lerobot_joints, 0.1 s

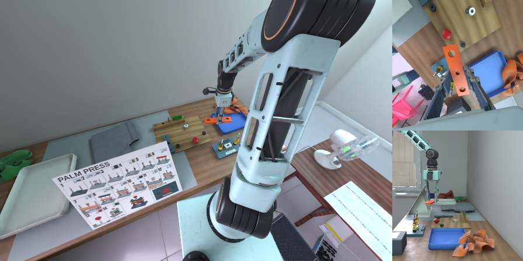R joints 30 25 20 108 -11 48 -88, 476 -113 206, 0 0 -100, 99 -12 0, 36. Torso joints 406. Base. Camera -5 119 736, 62 -13 -78, -21 -98 0
{"j1.pos": 30.3, "j2.pos": 25.0, "j3.pos": 19.7, "j4.pos": 108.3, "j5.pos": -11.0, "j6.pos": 48.4, "j7.pos": -87.8, "grip.pos": 26, "t1.pos": 405.7, "forward.pos": 0.0, "left.pos": 0.0, "turn_left.pos": 0.0}

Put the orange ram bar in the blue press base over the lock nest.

{"j1.pos": 34.6, "j2.pos": 22.7, "j3.pos": 21.4, "j4.pos": 111.7, "j5.pos": -11.1, "j6.pos": 47.7, "j7.pos": -97.3, "grip.pos": 0, "t1.pos": 405.7, "forward.pos": -0.1, "left.pos": 0.0, "turn_left.pos": 0.0}
